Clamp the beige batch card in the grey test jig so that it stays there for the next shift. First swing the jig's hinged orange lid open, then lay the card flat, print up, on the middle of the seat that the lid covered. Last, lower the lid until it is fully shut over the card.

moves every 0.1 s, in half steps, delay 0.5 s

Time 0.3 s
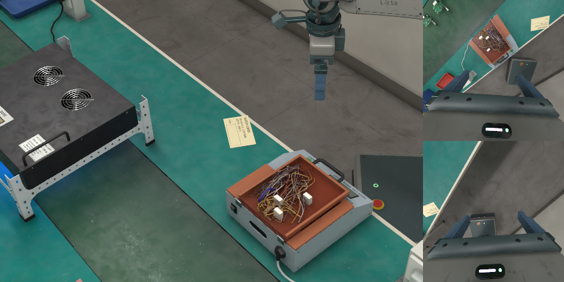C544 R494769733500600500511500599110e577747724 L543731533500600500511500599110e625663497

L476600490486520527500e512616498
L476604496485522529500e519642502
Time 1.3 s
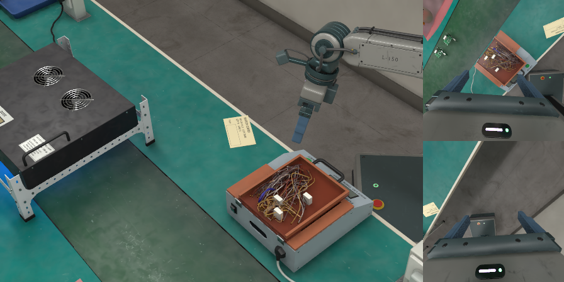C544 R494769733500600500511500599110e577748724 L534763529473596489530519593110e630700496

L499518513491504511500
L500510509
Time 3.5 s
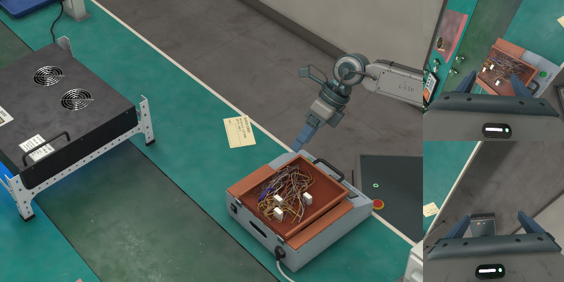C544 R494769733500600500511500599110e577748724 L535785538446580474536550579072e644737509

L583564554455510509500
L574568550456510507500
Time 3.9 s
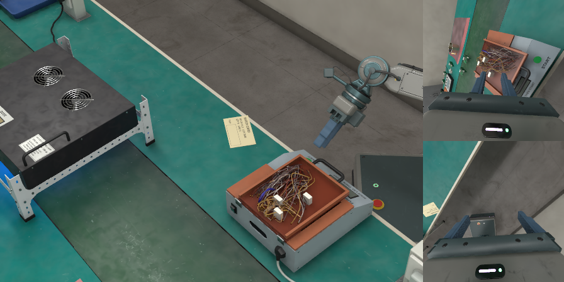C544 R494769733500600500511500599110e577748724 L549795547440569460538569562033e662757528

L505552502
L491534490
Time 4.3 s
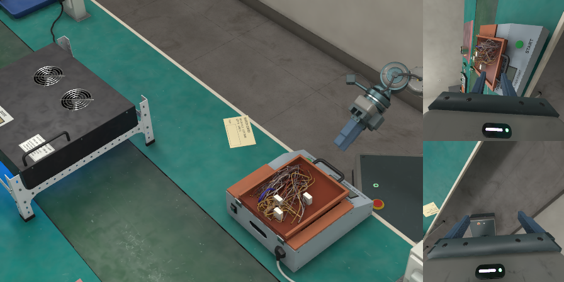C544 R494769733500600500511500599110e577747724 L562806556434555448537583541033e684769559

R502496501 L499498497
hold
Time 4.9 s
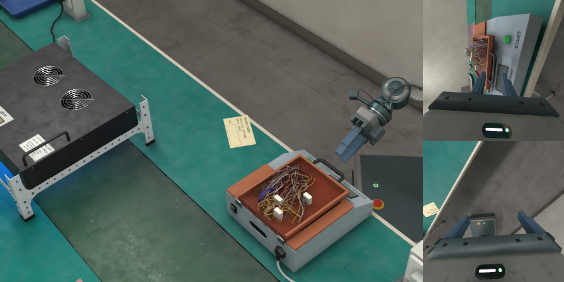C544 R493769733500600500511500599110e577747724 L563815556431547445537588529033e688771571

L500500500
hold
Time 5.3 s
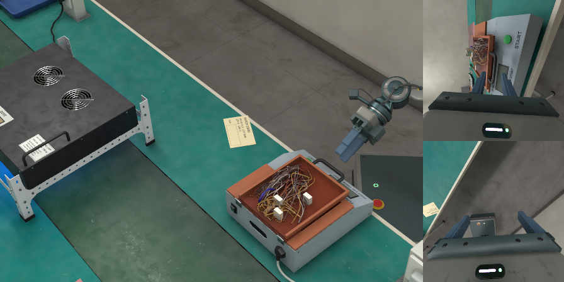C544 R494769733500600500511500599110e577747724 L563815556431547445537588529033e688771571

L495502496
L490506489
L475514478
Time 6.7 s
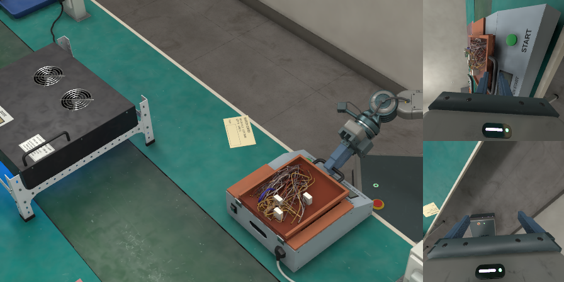C544 R493769733500600500511500599110e577747724 L555820550431547445537588529011e679773565

hold
hold
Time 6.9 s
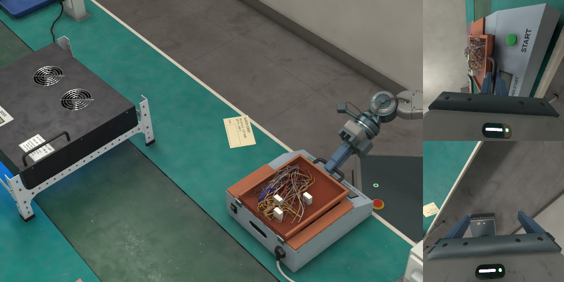C544 R494769733500600500511500599110e577747724 L555821550431547445537588529009e679773565

L501484498502500501500
L500470496503500497500
L497442492507500494500
L492418488511500490500
L482394481513500486500
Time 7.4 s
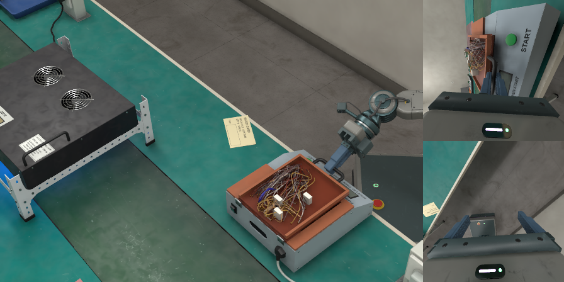C544 R494769733500600500511500599110e577747724 L555821550432547445537588529009e679773565

L473380473514500482500
L462376466517498481506
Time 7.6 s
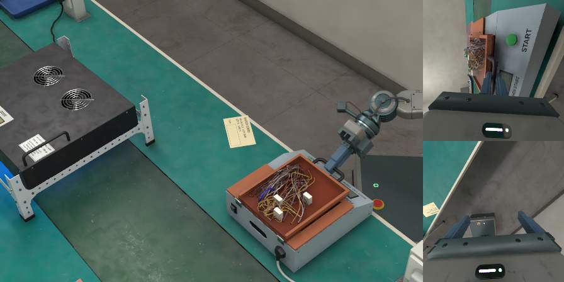C544 R494769733500600500511500599110e577747724 L555820550432548445538588529009e679773565

L453378458517500481500
L445384452517500481500
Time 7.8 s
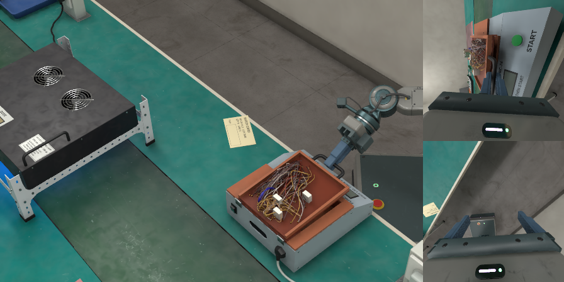C544 R493769733500600500511500599110e577747724 L554815549433550446540586531009e679772562

L436390446515500480500
L429398438516498479500
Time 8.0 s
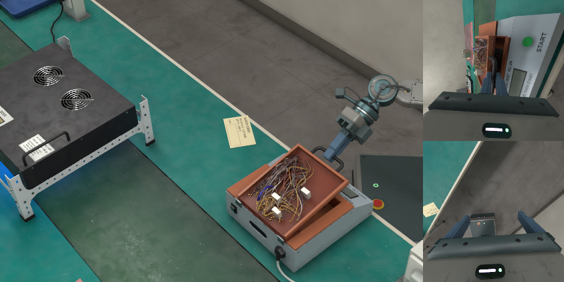C544 R493769734500600500511500599110e577747724 L553806548435556448544583534009e677770555

L422406433516498479500
L416416428516498479500
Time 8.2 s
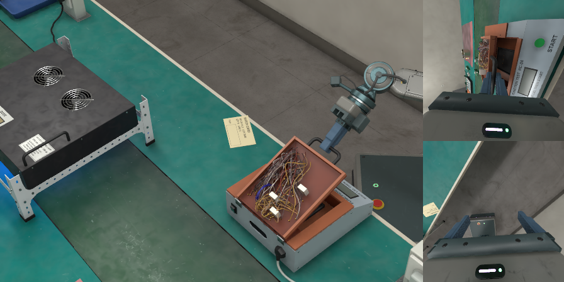C544 R493769733500600500511500599110e577747724 L550796546438561451548579538009e671766543

L411426424515500480500
L406438420515500480500
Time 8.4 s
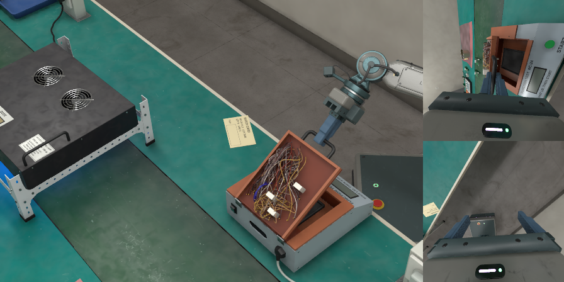C544 R494769733500600500511500599110e577747724 L545786542441567454552574542009e661758529

L401448417515500480500
L400462415515500480500
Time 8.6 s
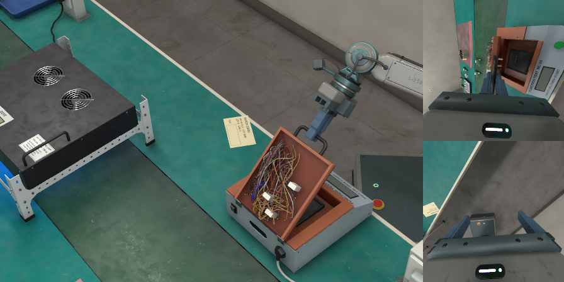C544 R494769733500600500511500599110e577747724 L539778537446572457557569545009e650748518

L400474415515500480500
L409484423513500484500
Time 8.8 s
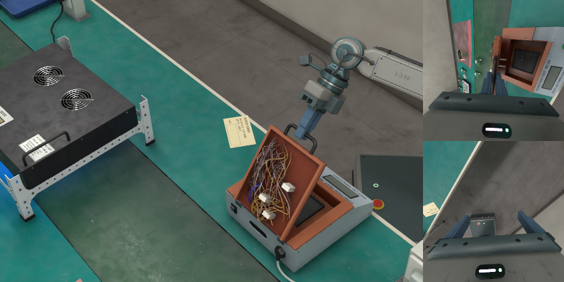C544 R494769733500600500511500599110e577747724 L532772531451578461561563548009e640738510

L420494433511500485500
L441498450509500489500
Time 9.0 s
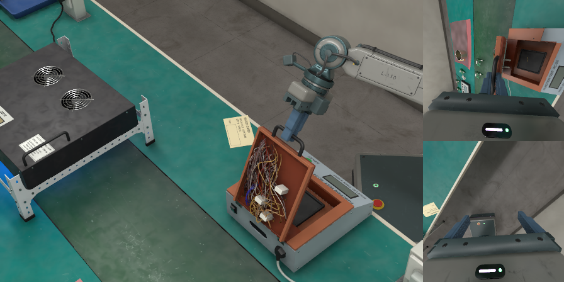C544 R494769733500600500511500599110e577747724 L524767525455582464564557551009e632733508

L457498464506502492523
L473498477
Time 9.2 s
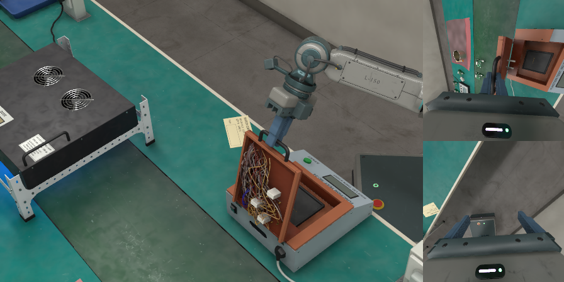C544 R493769733500600500511500599110e577747724 L515764518461586468567550554009e624735510

L483496484501500498500
L492496492501500498500
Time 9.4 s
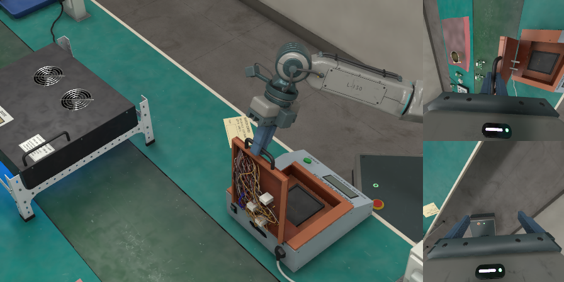C544 R493769733500600500511500599110e577747724 L507764511465590472570544556009e615738515

L497498497
hold
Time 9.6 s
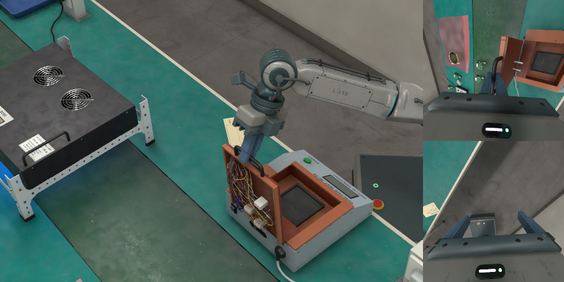C544 R493769733500600500511500599110e577748724 L501764507469592475571540558009e607740519

hold
hold
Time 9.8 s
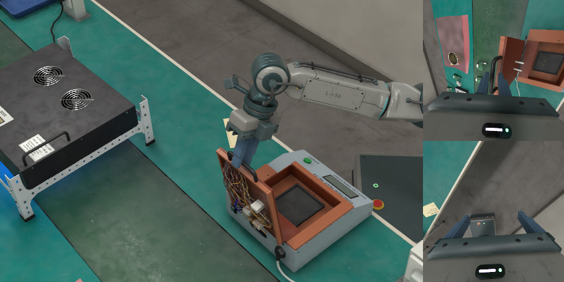C544 R493769733500600500511500599110e577748724 L499764505470592476572538558029e603740521

hold
hold
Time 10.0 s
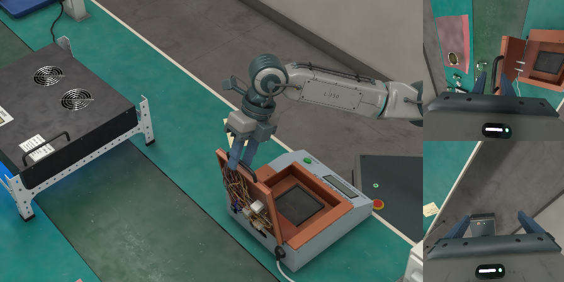C544 R494769733500600500511500599110e577748724 L498764504471593477572538558032e601740522

hold
hold
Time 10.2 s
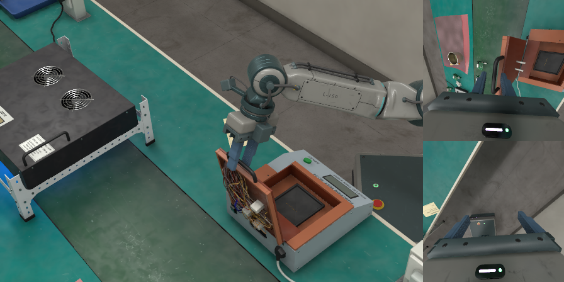C544 R493769733500600500511500599110e577748724 L498765504471593477572537558032e601740523

hold
hold
L504494502
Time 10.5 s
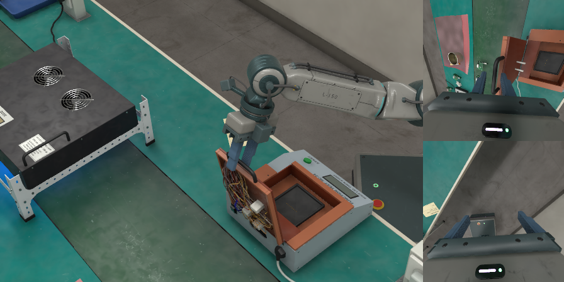C544 R493769733500600500511500599110e577748724 L498765504471593477572537558032e601740523

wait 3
L507484505
L509472510
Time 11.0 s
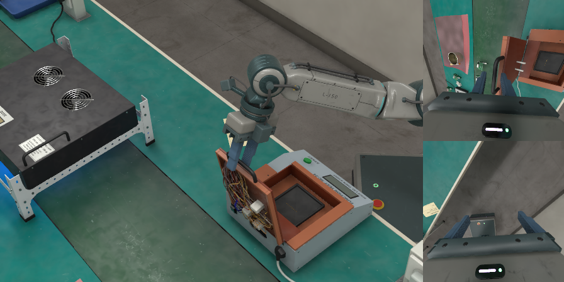C544 R493769733500600500511500599110e577748724 L498765504471593476572538558032e601740523

L507450525499504502500
L500438546500506504500
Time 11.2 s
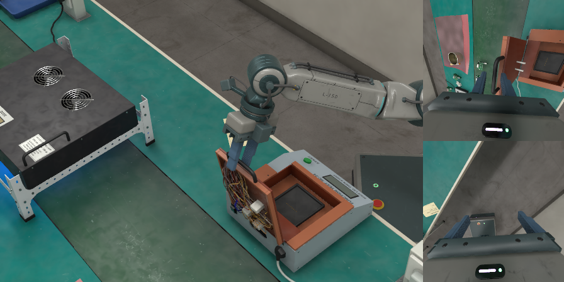C544 R493769733500600500511500599110e577748724 L498764504471593476572538558032e601740522

L475448577501514507500
L452470601502520510500
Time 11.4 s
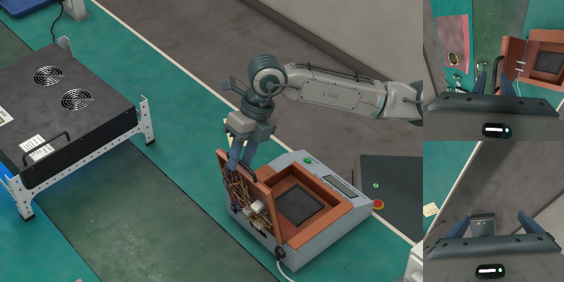C544 R493769733500600500511500599110e577748724 L498764504471593477572537558032e601740522

L435498620502524510500
L434514626501524507500
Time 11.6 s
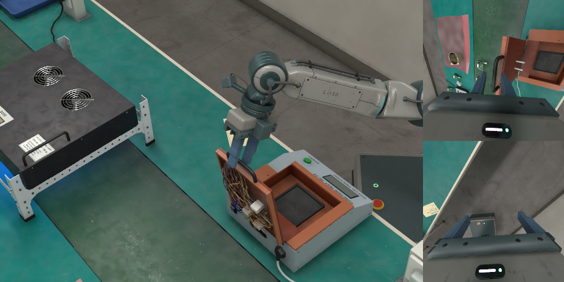C544 R493769733500600500511500599110e577748724 L499762504471593476572538558032e601739522

L446532629502522501500
L462548627502518495503
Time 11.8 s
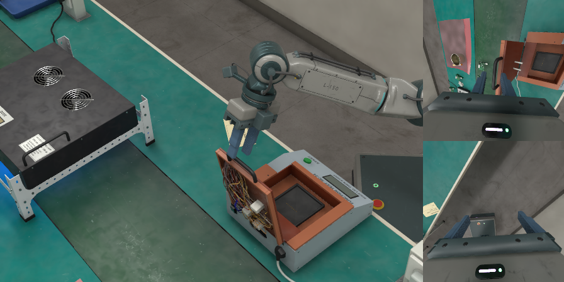C544 R494769733500600500511500599110e577748724 L498757508469592477573539556032e601739522

L479564624504516491500
L493578617506514487514
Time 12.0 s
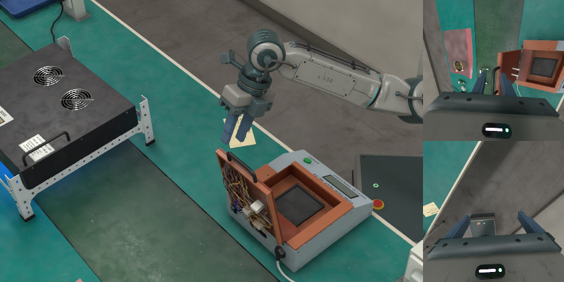C544 R494769733500600500511500599110e577748724 L494755516465591480575540552032e597741525

L504588611505514485500
L513594606504512480511
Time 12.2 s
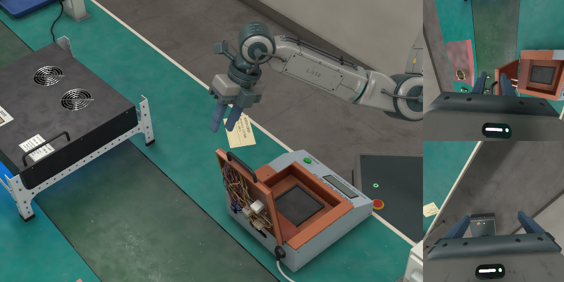C544 R493769733500600500511500599110e577747724 L488757527462591483578541547032e592745533

L521600603504510480500
L526600601504510480511
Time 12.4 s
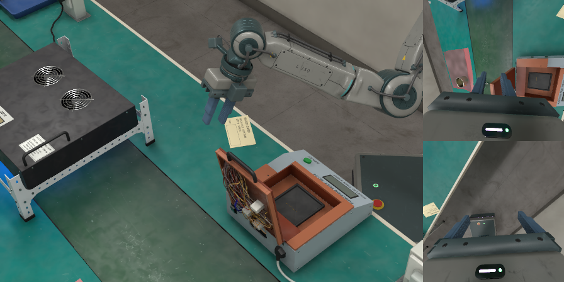C544 R493769733500600500511500599110e577747724 L484761537463592485581539543032e587749542

L531600599504510480500
L531598599505510483511
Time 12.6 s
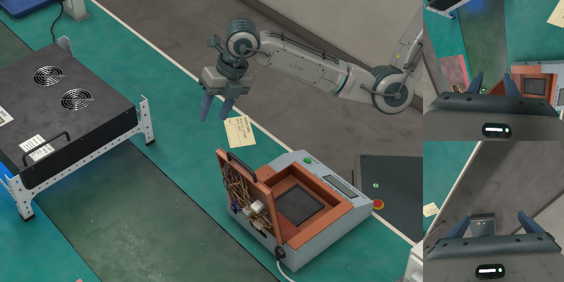C544 R493769733500600500511500599110e577748724 L484768547466593488584536540046e585753550

L532596601505512483500
L531594605505512485511
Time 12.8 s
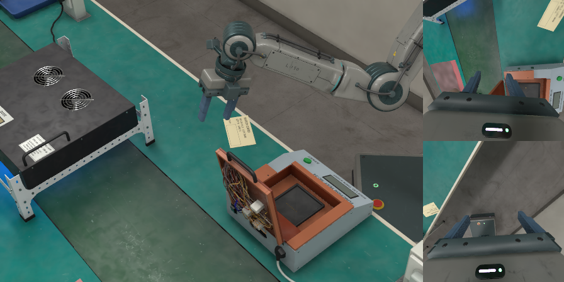C544 R494769733500600500511500599110e577748724 L485777556471595491588530538057e585757557

L527588608504512486500
L526586610505512489506
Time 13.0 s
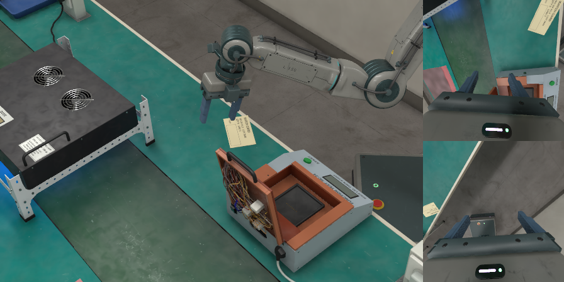C544 R493769733500600500511500599110e577748724 L487785564476597492590525535068e585761564

L523584613504514491500
L522580614504514491500
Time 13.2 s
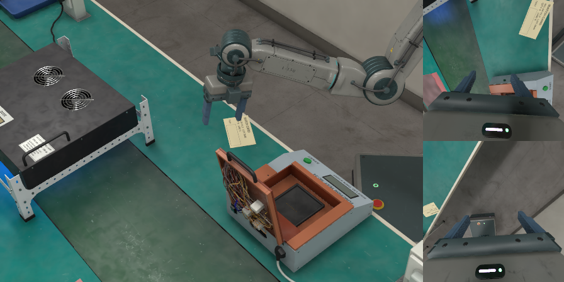C544 R493769733500600500511500599110e577748724 L489794572482598495592519533079e586764571

L521580616502514490500
L523578613502514490500
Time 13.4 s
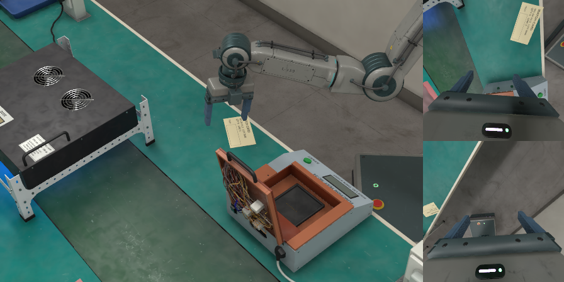C544 R494769733500600500511500599110e577748724 L491802581486599496594515530090e587767577

L523578602500512489500
L524574585500510489500
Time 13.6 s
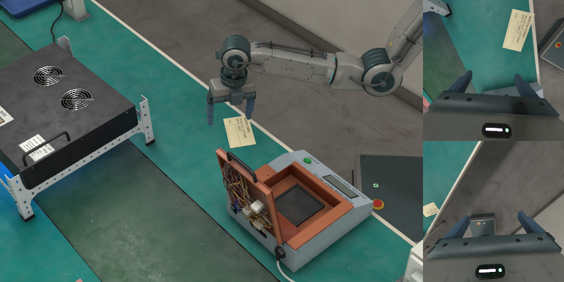C544 R493769733500600500511500599110e577748724 L493809590489599498596511527096e589769584

L519560556500506491500
L513546530500504496500
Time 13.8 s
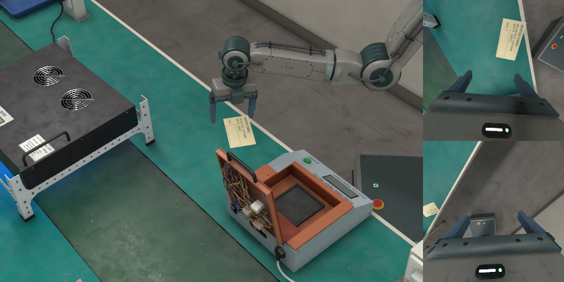C544 R493769733500600500511500599110e577748724 L495816599492600500597508523096e590770591

L508526512
hold
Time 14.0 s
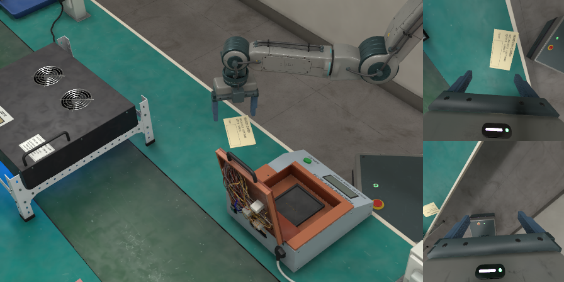C544 R493769733500600500511500599110e577748724 L497823609495600500598505519096e590770598

hold
hold
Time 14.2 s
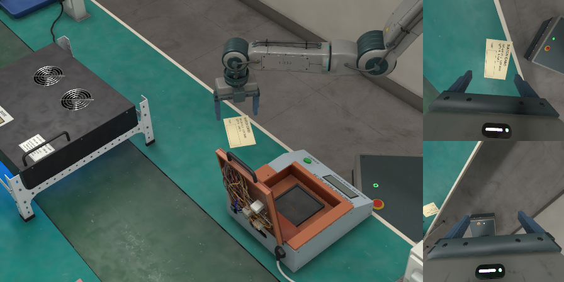C544 R493769733500600500511500599110e577748724 L499830616498600500599501516096e590770604

hold
hold
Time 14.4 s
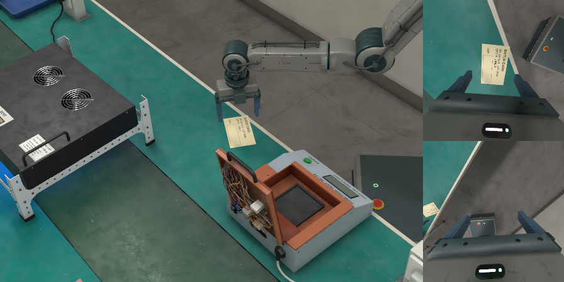C544 R493769734500600500511500599110e577748724 L499834618500600500599500515096e589769606

hold
L500498496
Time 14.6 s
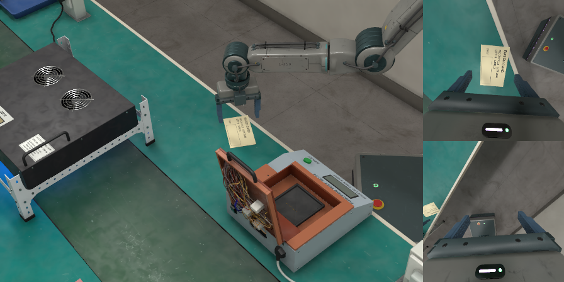C544 R493769733500600500511500599110e577748724 L500835618500600500599500515096e589769606

hold
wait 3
L502506501500500500503
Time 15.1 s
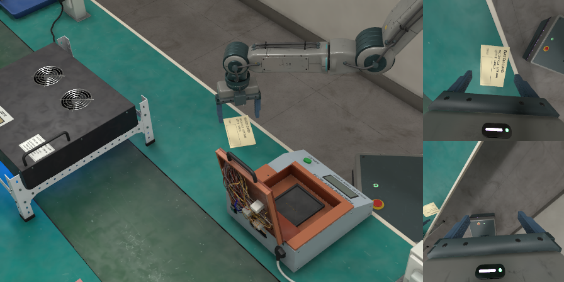C544 R494769733500600500511500599110e577748724 L500835619500600500599500515096e589769606

L502520501500500500494
L504540502
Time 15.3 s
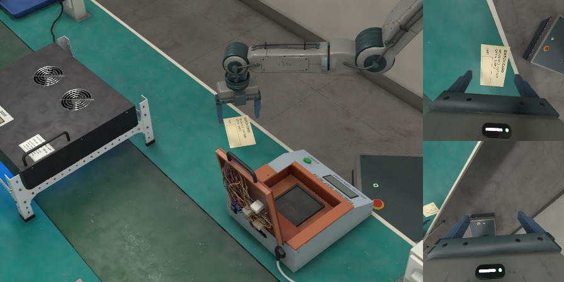C544 R494769733500600500511500599110e577748724 L499835618500600500599500515096e589769606

L504556502
L502556501500500500504
L502546501
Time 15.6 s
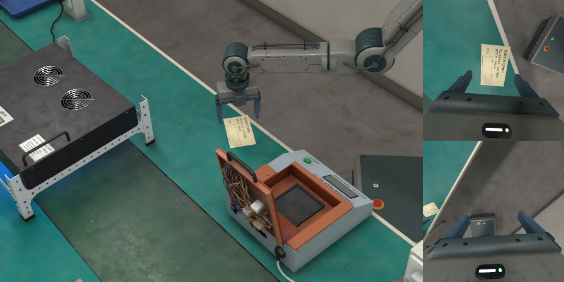C544 R493769733500600500511500599110e577748724 L499835618500600500599500515096e589769606

L502528501
L503516499
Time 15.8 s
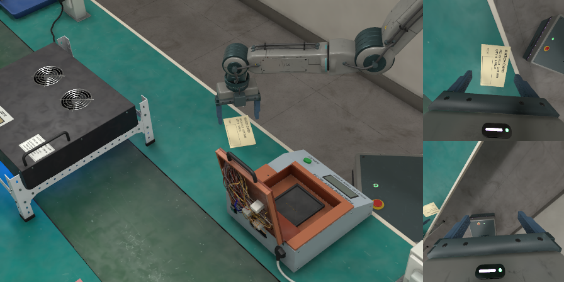C544 R494769733500600500511500599110e577748724 L499836618500600500599500515096e589769606

L503506499
hold
